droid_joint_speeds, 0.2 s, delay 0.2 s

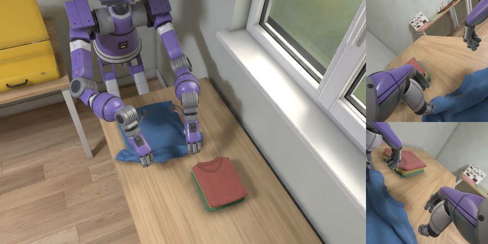R joints 85 17 -47 65 36 -67 20, 691 -103 875, -1 0 -100, 98 20 -1, 40, tips 15 19 124, 21 74 125, 4 74 125, -13 74 121. L joints 82 6 -26 56 21 -70 8, 710 101 876, -1 0 -100, -98 19 1, 40, tips 15 -19 124, 21 -75 125, 4 -74 125, -13 -75 121. Torso joints 414. Base. Camera 1406 -272 2013, -57 27 -77, 39 92 3

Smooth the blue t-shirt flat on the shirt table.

[-0.06, -0.11, 0.32, 0.09, -0.22, -0.18, -0.16, 0.58, 0.000, 0.000, 0.000, 0.000, 0.000, 0.000, 0.000, 0.000, 0.000, 0.000, 0.000, 0.000, 0.03, -0.07, 0.17, 0.08, -0.12, -0.13, -0.07, 0.58, 0.000, 0.000, 0.000, 0.000, 0.000, 0.000, 0.000, 0.000, 0.000, 0.000, 0.000, 0.000, -0.033, 0.000, 0.000, 0.00]
